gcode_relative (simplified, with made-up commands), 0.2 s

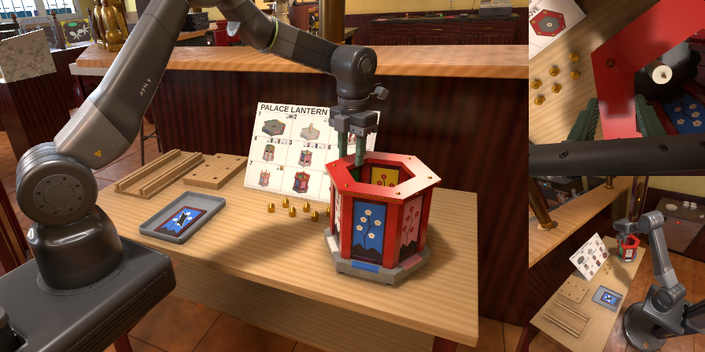R 590 -335 234, 0 0 -100, -39 -92 0, 43. Base. Camera -222 -630 610, 74 51 -44, 54 -84 -7

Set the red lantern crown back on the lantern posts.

G91 G1 X-0.2 Y0.0 Z-5.3 A0.0 B0.0 C0.0 S32.9
